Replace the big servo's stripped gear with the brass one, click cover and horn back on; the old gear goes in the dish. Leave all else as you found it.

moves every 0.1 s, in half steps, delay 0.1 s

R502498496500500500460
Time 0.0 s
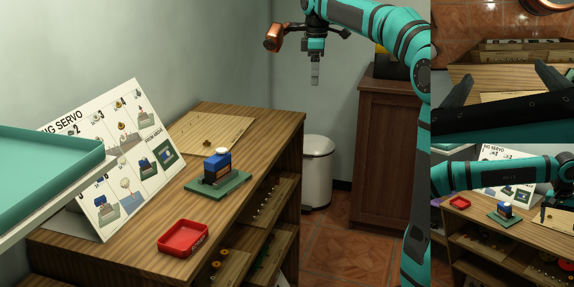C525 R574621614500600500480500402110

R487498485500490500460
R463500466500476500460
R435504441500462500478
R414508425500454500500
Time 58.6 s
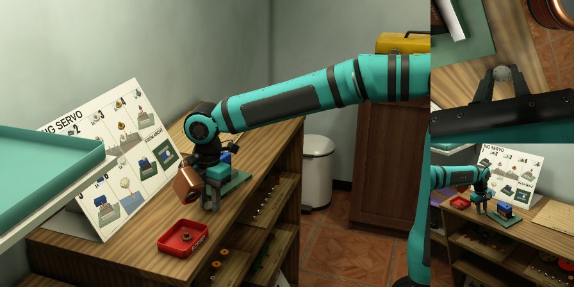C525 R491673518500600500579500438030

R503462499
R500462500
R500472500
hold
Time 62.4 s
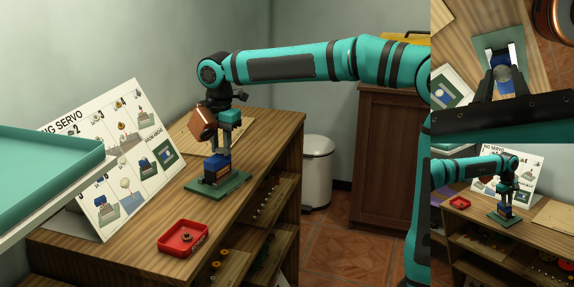C525 R500651554500600500579500438030

hold
R501496498500500500540
hold
hold
hold
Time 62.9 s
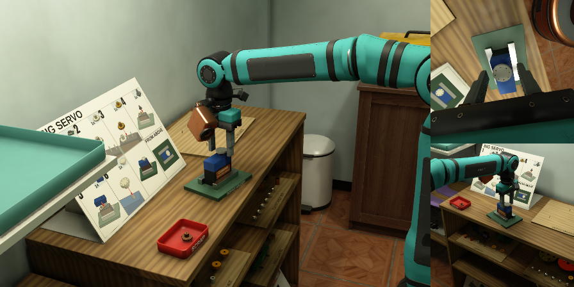C525 R500651554500600500579500438062

hold
hold
R503484499
R503458499
R503424499
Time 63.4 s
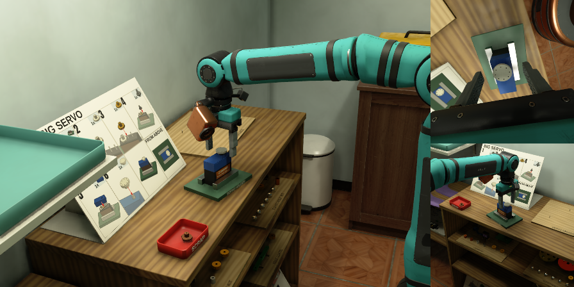C525 R500650554500600500579500438070

R501396498
R501386498
R501390498
R503414499
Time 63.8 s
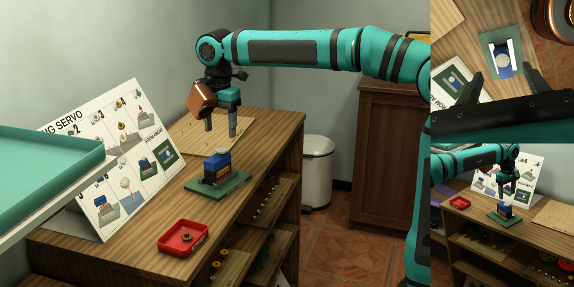C525 R500635554500600500579500438070

R503448499
R504476497
hold
hold
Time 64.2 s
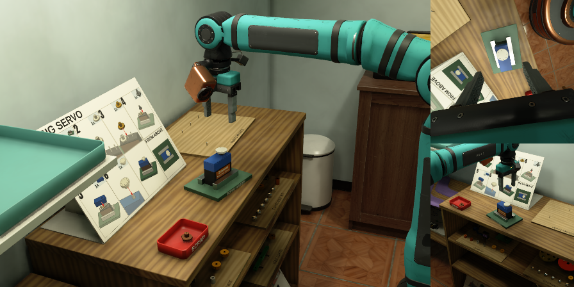C525 R500626554500600500579500438070

R501498498
hold
hold
hold
hold
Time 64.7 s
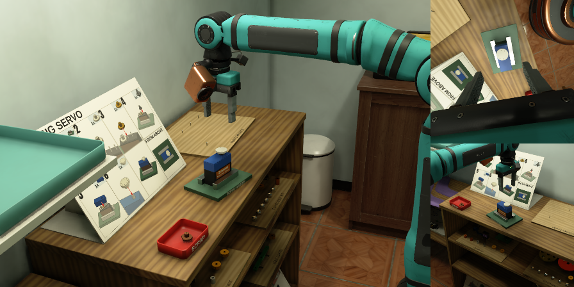C525 R500626554500600500579500438070

hold
hold
hold
hold
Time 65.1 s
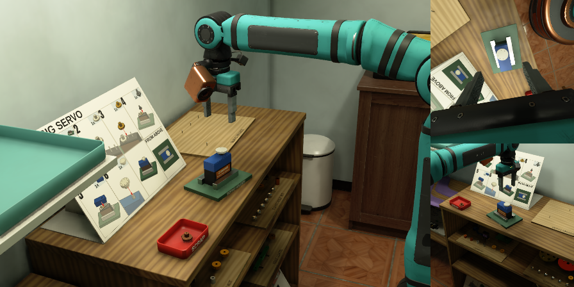C525 R500626554500600500579500438070

hold
hold
hold
hold
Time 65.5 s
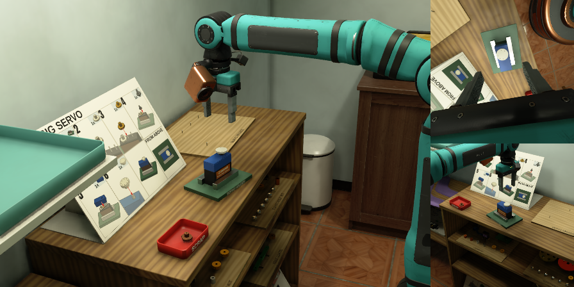C525 R500626554500600500579500438070

done
